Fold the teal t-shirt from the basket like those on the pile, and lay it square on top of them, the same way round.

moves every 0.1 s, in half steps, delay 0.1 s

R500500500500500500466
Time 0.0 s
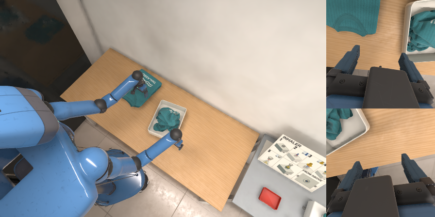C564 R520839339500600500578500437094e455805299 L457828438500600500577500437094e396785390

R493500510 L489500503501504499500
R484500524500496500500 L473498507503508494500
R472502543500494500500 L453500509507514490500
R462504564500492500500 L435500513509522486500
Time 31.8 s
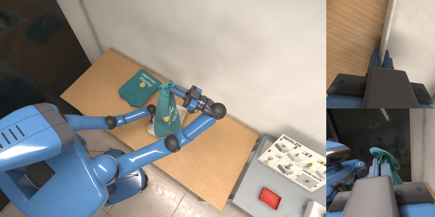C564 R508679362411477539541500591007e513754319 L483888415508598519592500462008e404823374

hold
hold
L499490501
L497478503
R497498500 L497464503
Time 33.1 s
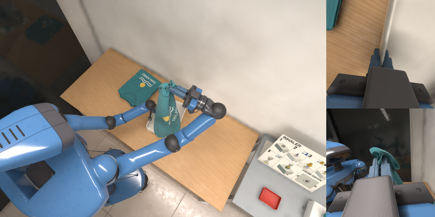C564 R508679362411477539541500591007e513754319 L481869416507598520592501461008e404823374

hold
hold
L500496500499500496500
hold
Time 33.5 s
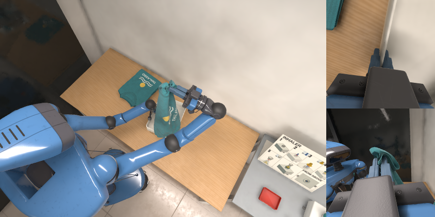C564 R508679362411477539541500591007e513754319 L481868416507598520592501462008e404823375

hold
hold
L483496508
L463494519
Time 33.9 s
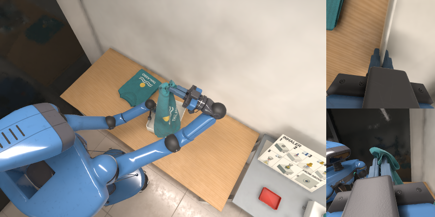C564 R508679362411477539541500591007e513754319 L481868416507598520592501461008e404824375

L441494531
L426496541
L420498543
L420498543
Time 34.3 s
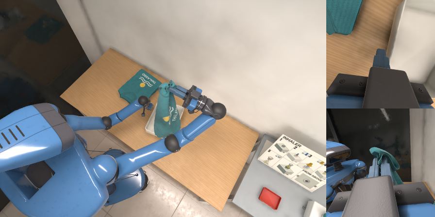C564 R508679362411477539541500591007e513754319 L467867424509598519592499461000e395829376

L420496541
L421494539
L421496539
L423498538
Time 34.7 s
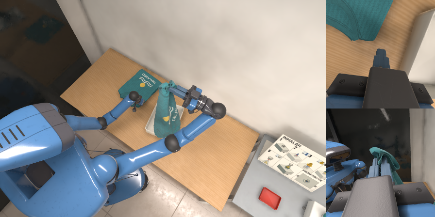C564 R508679362411477539541500591007e513754319 L450866433509598519592499461000e385835378

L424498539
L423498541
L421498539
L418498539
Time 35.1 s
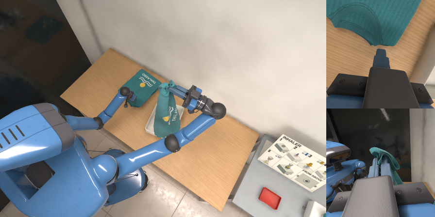C564 R508679362411477539541500591007e513754319 L433866442509598519592499461000e376838379

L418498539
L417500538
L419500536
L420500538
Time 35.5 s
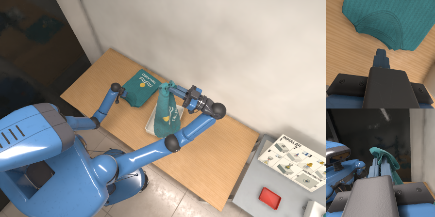C564 R508679362411477539541500591007e513754319 L415865451509598519592499461000e368840380

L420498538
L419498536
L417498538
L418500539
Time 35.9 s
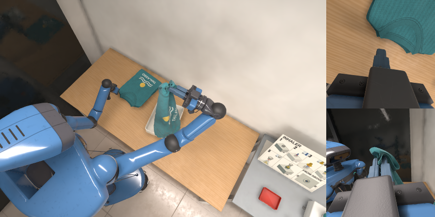C564 R508679362411477539541500591007e513754319 L397865459509598519592499461000e362841382

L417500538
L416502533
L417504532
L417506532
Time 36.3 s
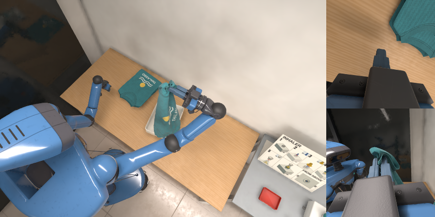C564 R508679362411477539541500591007e513754319 L379866468509598519592499461000e356841385

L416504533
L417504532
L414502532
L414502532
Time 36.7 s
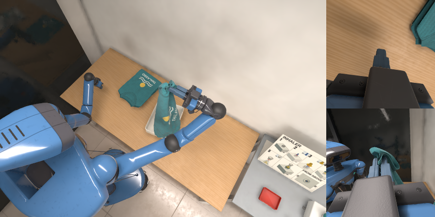C564 R508679362411477539541500591007e513754319 L361867475509598519592499461000e350839389

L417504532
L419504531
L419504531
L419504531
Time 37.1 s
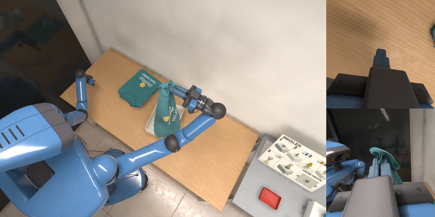C564 R508679362411477539541500591007e513754319 L342868482509598519592499461000e344837395

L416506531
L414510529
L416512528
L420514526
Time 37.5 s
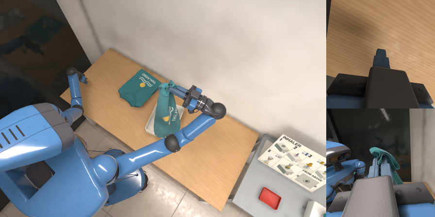C564 R508679362411477539541500591007e513754319 L324870489509598519592499461000e336832401

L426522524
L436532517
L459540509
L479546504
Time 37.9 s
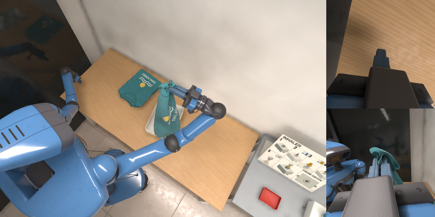C564 R508679362411477539541500591007e513754319 L309876494509598519592499461000e329826407

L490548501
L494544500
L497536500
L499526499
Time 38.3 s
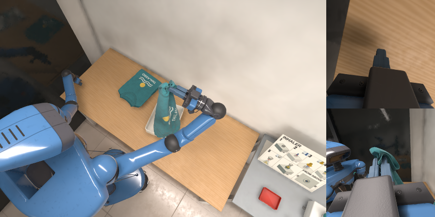C564 R508679362411477539541500591007e513754319 L306886494509598519592499461000e327826408

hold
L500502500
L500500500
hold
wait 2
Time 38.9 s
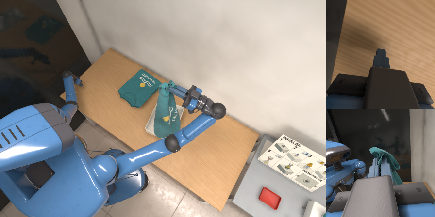C564 R508679362411477539541500591007e513754319 L306889494508598519592500462000e327826408

L499498499500500500540
L499498499500500500540
L500500500500498500540
L500500500500500500540
L500500500500500500540
L500498500500500500530
hold
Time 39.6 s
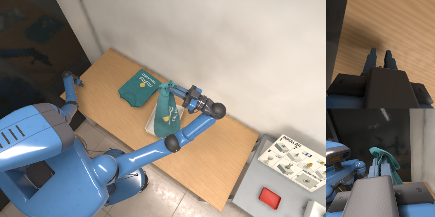C564 R508679362411477539541500591007e513754319 L306889494508598519592500462029e327826408

hold
hold
hold
L516490490500500500505
L536478480
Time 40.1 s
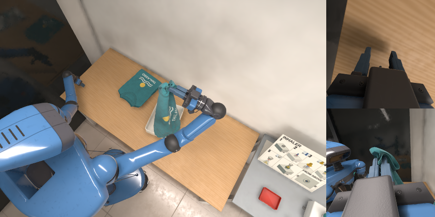C564 R508679362411477539541500591007e513754319 L307888494508598519592500462049e327826408

L556468469501500499500
L569458459
L575454456501500499500
L576456458
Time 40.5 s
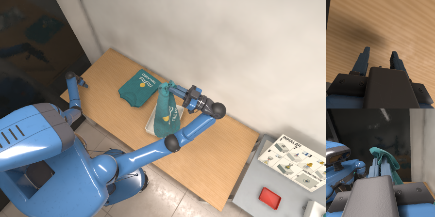C564 R508679362411477539541500591007e513754319 L320880487508598520592500462050e333833399

L580462459501500499500
L583466459
L584472455501500499500
L586478451
